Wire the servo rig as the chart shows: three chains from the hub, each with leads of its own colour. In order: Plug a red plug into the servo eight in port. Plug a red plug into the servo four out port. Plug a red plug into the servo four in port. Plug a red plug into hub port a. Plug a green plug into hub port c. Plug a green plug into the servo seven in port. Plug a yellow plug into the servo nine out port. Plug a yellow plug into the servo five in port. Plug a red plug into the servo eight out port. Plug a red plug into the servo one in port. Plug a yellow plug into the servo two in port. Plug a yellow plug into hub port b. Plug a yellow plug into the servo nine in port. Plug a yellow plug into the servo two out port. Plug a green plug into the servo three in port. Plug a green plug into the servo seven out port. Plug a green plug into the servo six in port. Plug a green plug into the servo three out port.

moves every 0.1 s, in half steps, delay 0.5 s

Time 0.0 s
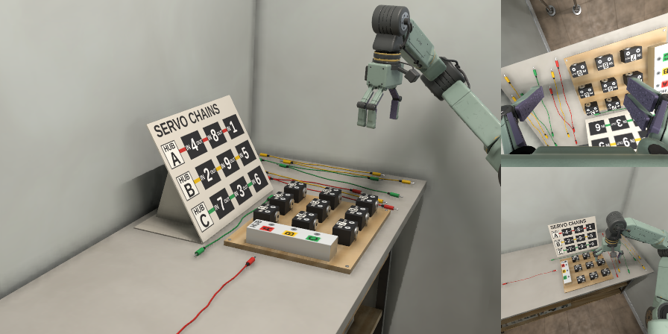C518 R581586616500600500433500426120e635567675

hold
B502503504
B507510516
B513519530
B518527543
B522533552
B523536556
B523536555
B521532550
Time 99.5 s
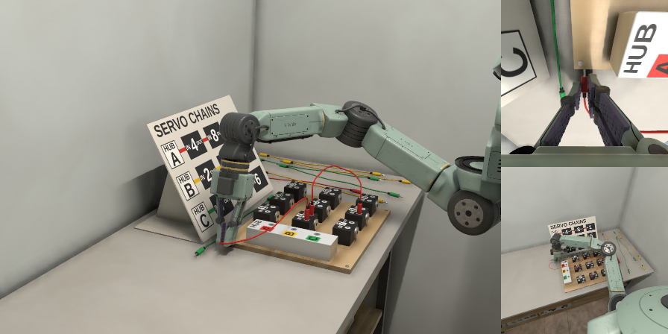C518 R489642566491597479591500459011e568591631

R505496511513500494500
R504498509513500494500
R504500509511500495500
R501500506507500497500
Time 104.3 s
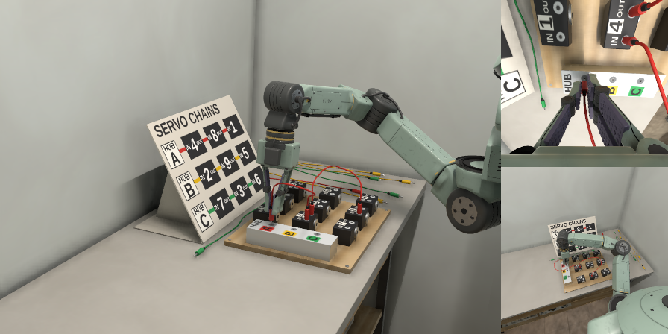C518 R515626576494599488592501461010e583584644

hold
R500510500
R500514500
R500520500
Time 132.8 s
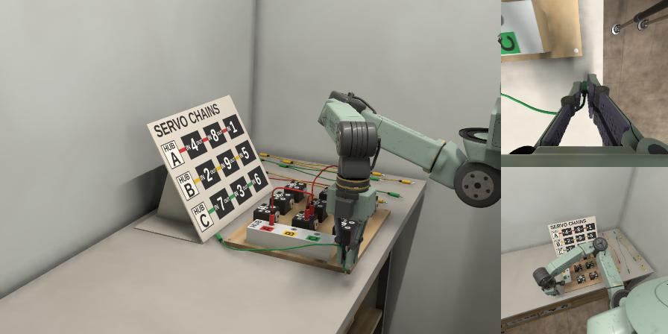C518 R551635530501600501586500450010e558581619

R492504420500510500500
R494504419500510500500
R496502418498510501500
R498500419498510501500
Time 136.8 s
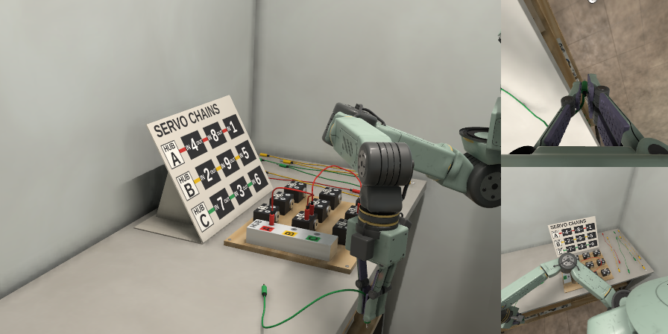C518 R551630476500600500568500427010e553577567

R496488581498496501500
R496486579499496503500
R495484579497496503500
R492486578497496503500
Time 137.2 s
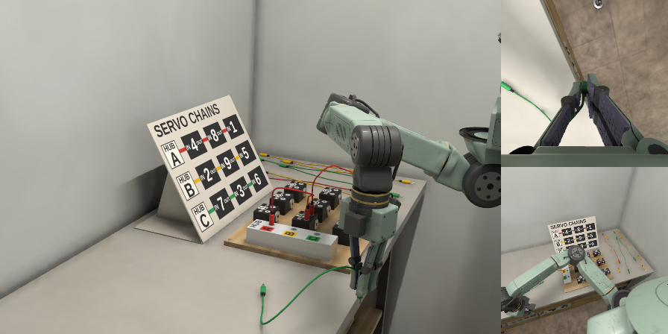C518 R550627494499600499571500429010e552575587

R490488579497498503500e529500581
R489490576497498503500
R489490576497496503500
R491492572497496503500
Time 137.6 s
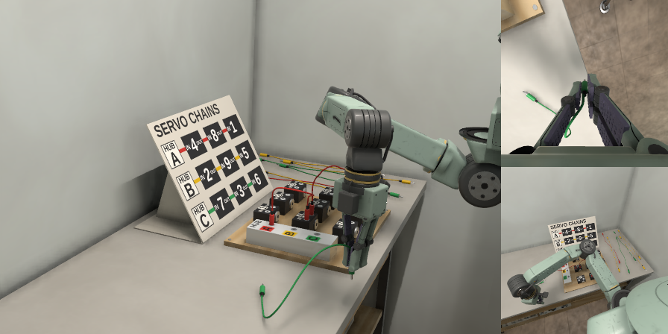C518 R550624509497600497572500431010e554575601

R490492569497496503500
R488492565499496503500
R488496560499498503500
R486498557499498503500
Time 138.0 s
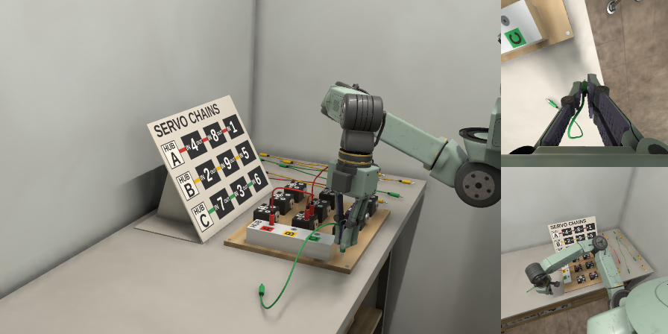C518 R548621527494600494574500433010e560576619

R487500559
R488504560
R487506559
R487508554
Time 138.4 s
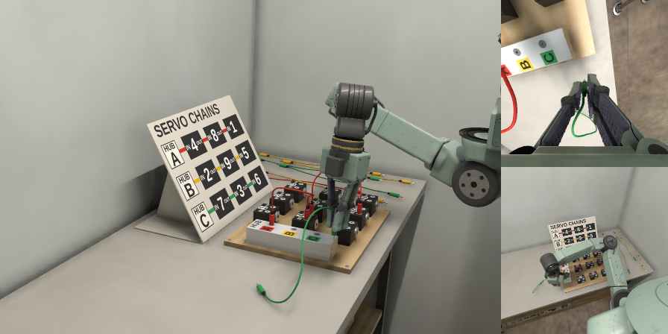C518 R546620542492599491576500435010e567580634

R491510537
R495512522
R497522512
R500532504
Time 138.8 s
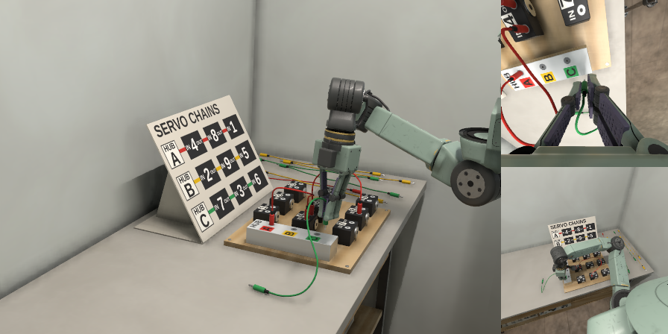C518 R543620555491599490577501436010e573585644

R500522500
hold
R500500500
hold
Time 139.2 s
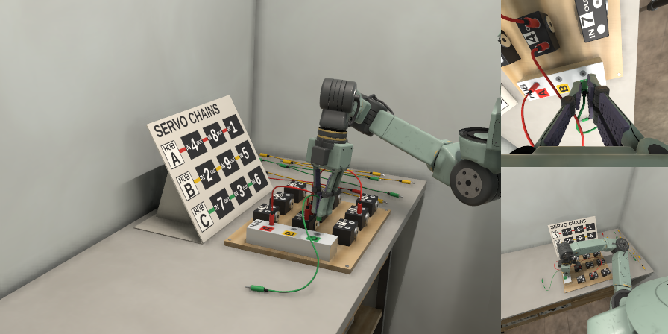C518 R541622564491599490577501436010e578589650

hold
hold
R498500501
R498504501
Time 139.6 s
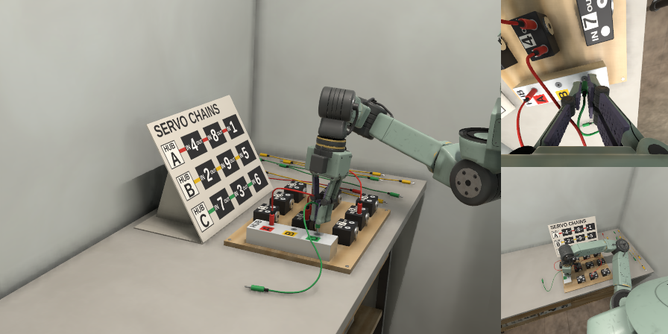C518 R541626564491599490577501436010e578591651

R500506500
R500506500
R500508500
R500508500
R500508500
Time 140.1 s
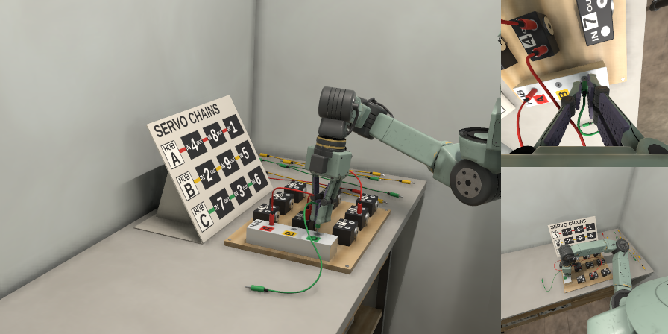C518 R541626564491599490577501436010e578591651

R500508500
hold
hold
hold
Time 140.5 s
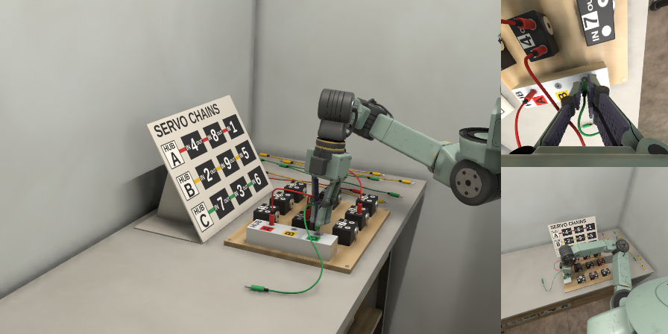C518 R541628564491599490577501436010e578592651

R500506500
R500512500
R500514500
R500518500
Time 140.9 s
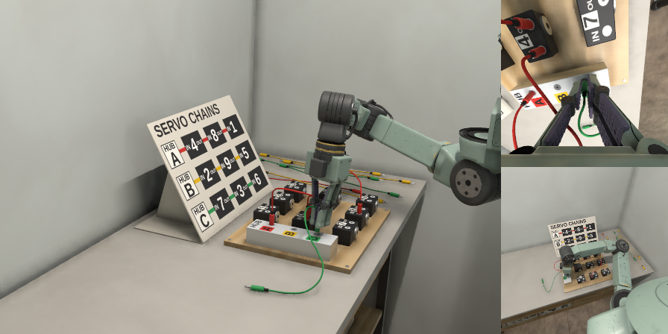C518 R541629564491599490577501436010e578592651

R500520500
R500518500
R500518500
hold
hold
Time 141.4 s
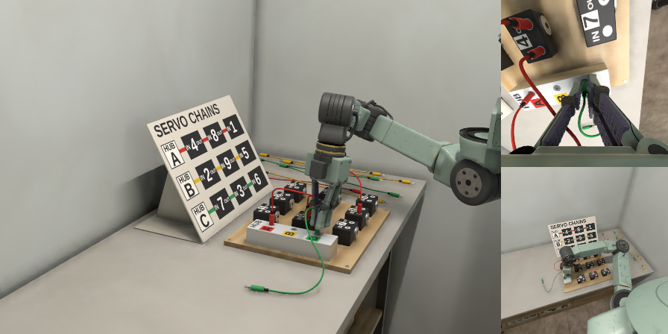C518 R541630564490599490577501436010e578593651

hold
R500510500
R500502500
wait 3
R498502501500500500514
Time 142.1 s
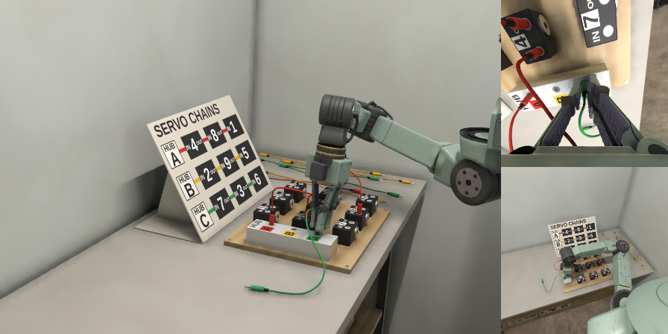C518 R541630564490599490577501436010e579594652

R498502501500500500512
hold
hold
hold
hold
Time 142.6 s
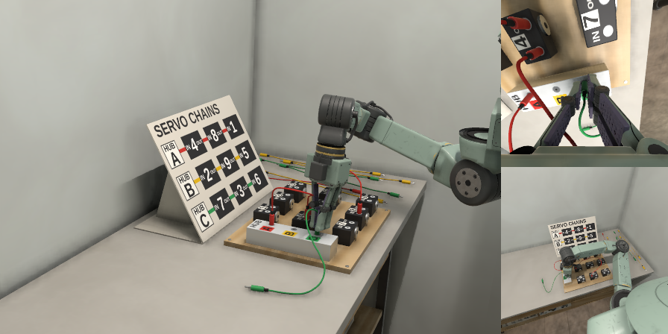C518 R541630564490599490577501436010e578593652

R502482499
R502464499
R502458499
R501460497
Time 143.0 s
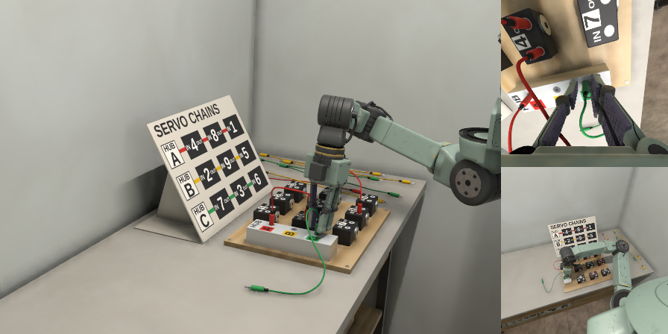C518 R540631564490599490577501436022e579593652

R500464500502504499500
R501466502503506497500
R500466500505510496500
R501466497506516493500
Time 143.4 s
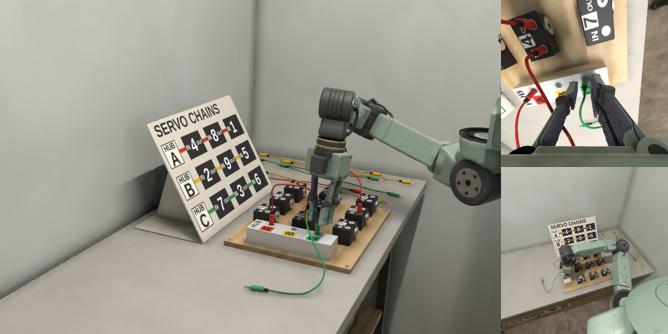C518 R541626564490599490577501436022e578591651

R500466496506518493500
R501466493506518493500
R503470492507518492500
R500478491506520493500e496462478
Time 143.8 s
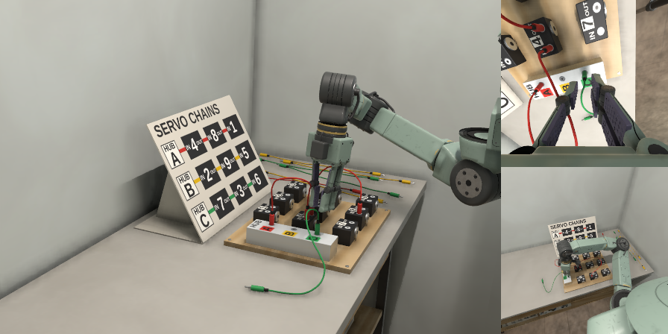C518 R541617564492599492574501433022e578586649

R498486492504520494500
R500492491503522497500
R498498492502522499500
R498498490500522500500
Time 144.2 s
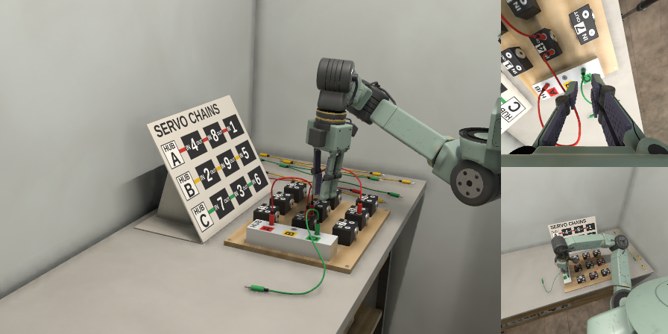C518 R541610563496600497565500424022e577579645

R498496492500524500500
R498496492500524500500
R499498489500524500500
R499498487500526500500
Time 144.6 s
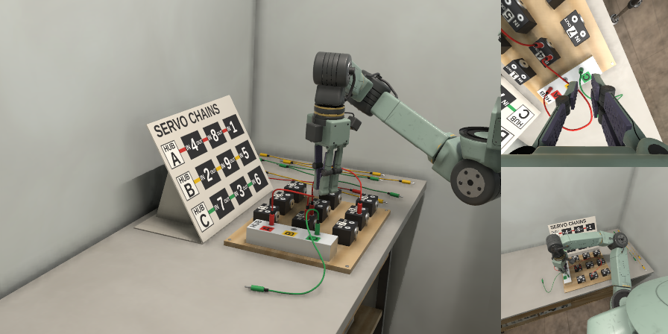C518 R541607561500600500552501414022e576572641

R497498488498526501500
R496498486498526501500e494498492
R498498486500528500500e486510489
R498498486500530500500
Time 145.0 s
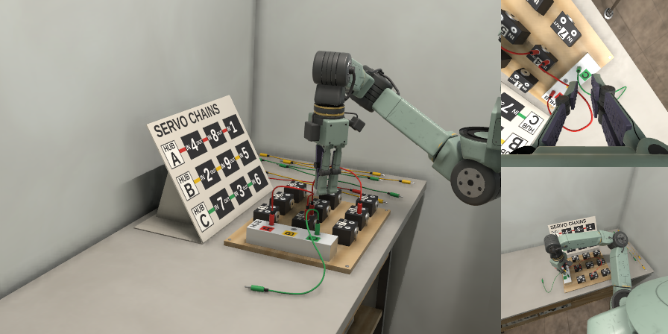C518 R541606559500600501536501407022e576569639

R496498486500530500500
R498498486500530500500
R498500486500530500500e489500490
R498498486500530500500e480514489
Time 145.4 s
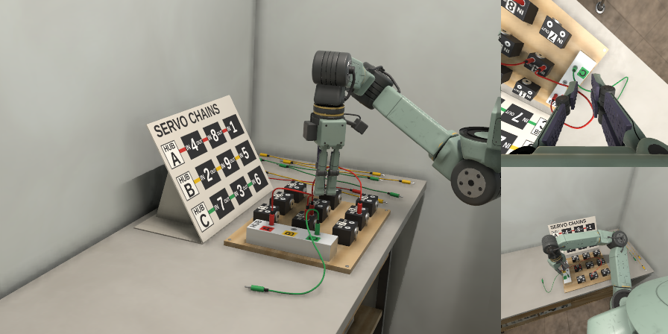C518 R540606556500600500516500401022e576567637

R495498485500530500500
R495498485500532500500
R497498484498534501500e492500488
R497500484498532501500e483514488
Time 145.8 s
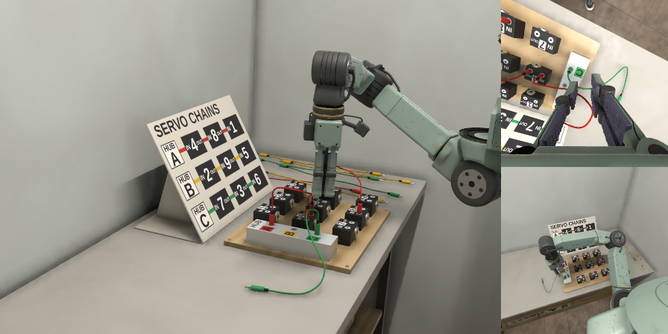C518 R540606553500600501490501400022e574566633

R493500485500534500500
R493498485500536500500e495490485
R495498485500536500500e489500485
R494500483500536500500e483510486
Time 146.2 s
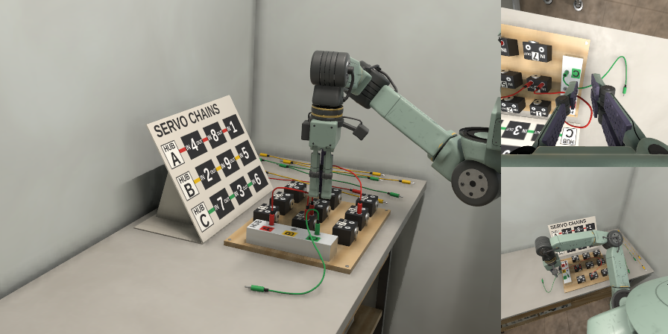C518 R539605550500600501469501405022e573565631

R494500483500536500500
R495498485500536500500e496494486
R495498485501536502500e487508486
R494502483500536500500e484512485
